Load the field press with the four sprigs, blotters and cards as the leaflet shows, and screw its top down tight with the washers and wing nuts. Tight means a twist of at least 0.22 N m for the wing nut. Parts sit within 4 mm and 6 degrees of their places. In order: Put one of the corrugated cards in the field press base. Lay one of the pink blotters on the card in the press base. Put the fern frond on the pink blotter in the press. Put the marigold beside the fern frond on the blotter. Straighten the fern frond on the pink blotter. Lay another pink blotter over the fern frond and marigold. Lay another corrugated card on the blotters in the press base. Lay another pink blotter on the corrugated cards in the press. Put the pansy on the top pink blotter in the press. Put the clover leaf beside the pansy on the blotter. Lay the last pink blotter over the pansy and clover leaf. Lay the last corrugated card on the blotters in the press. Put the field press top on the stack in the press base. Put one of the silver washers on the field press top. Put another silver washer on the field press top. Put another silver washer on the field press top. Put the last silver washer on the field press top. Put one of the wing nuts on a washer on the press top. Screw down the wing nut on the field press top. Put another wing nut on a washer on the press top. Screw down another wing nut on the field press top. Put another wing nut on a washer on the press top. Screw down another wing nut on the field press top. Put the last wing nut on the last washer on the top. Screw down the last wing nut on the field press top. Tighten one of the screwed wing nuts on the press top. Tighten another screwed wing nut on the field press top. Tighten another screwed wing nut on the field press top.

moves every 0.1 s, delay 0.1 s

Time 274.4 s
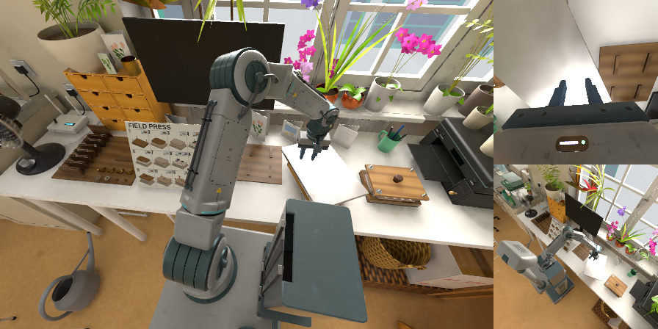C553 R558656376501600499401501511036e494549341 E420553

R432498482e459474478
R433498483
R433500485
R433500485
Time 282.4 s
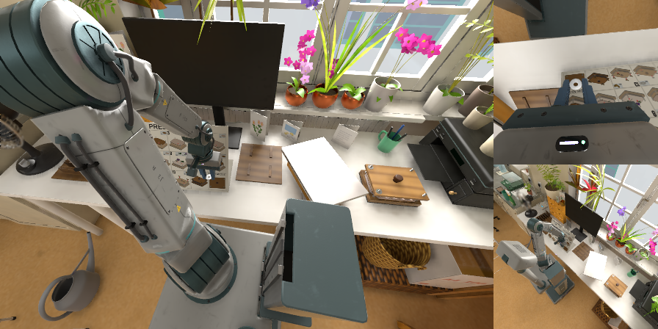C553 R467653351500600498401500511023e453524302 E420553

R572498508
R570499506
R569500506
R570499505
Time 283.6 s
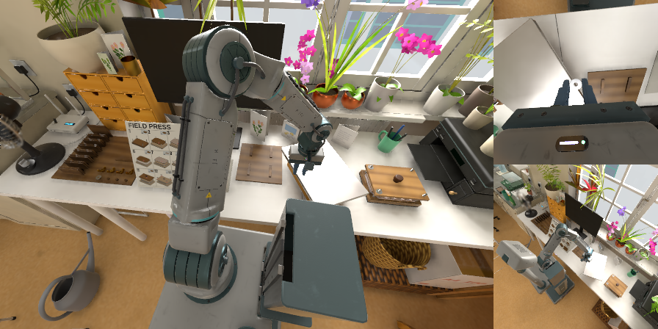C553 R554653356500600498401500511023e491540333 E420553

R570501496
R570501495
R570503495
R569504495
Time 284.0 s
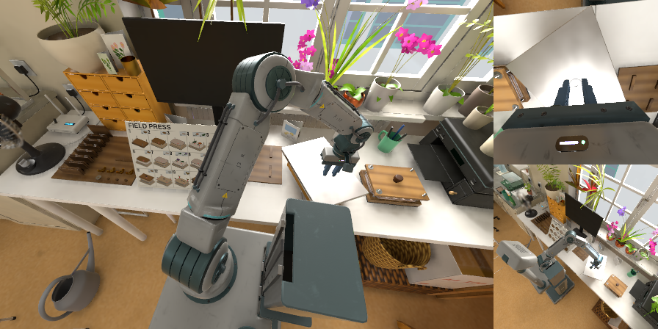C553 R583654355500600498401500511023e510551337 E420553

R568504495
R564504495
R551503495
R535502497
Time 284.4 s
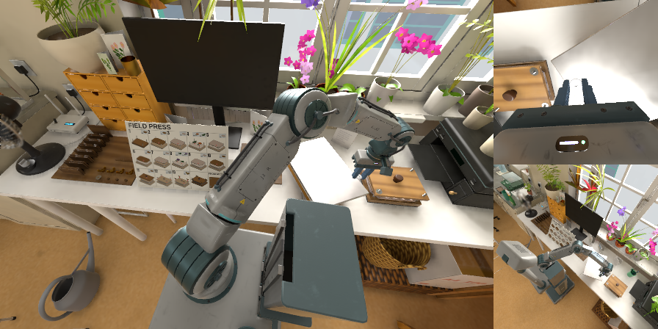C553 R614656353500600498401500511023e535571333 E420553

R517500500
R506500501
hold
hold
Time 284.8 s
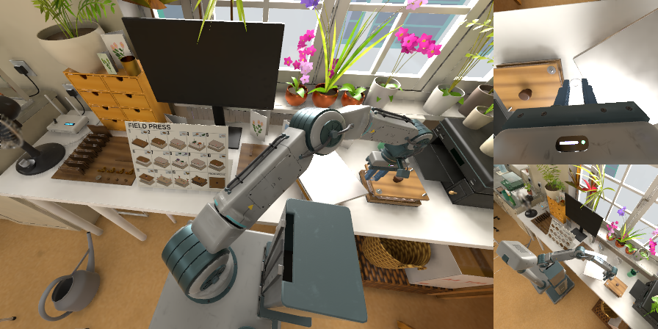C553 R620656352501600498401501511023e539575332 E420553

B499500500
B493500500
B482500500
B468500499
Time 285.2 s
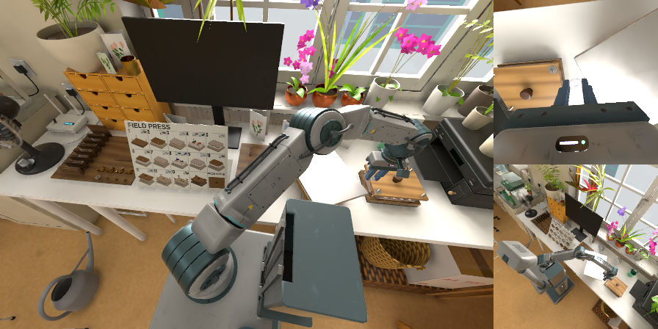C553 R621656352501600498401501511023e539575332 E420553

R501501499 B455500499
B445500499
B438500499
B434500499
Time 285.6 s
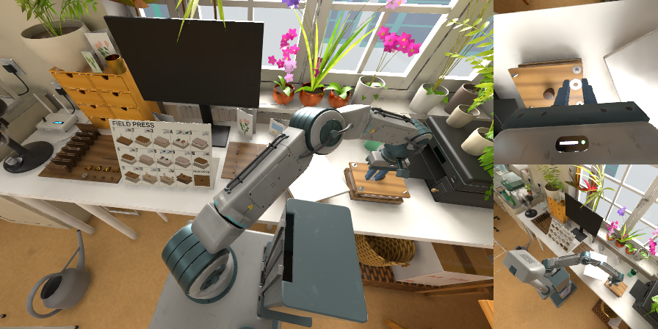C553 R620656352501600498401501511023e536575332 E420553

B434500499
B436500499
B442500499
B450500499
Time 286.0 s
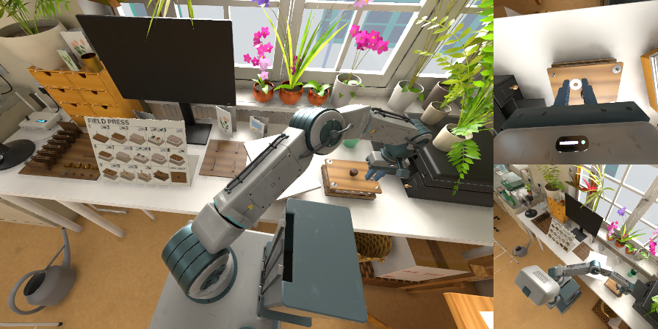C553 R620656352501600498401501511023e535575332 E420553

B461500499
B473500499
B487500500
hold
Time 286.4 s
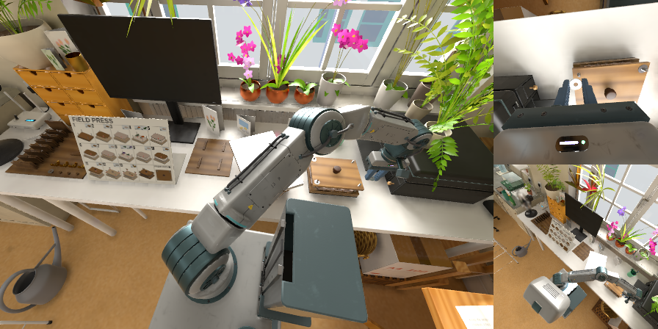C553 R620657352500600498401501511023e538575332 E420553

hold
hold
hold
hold
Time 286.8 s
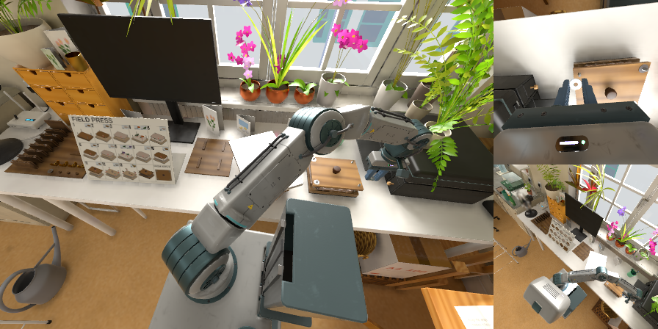C553 R620656352501600498401501511023e538575332 E420553

R497509504
R494519507
R493525508
R496524505
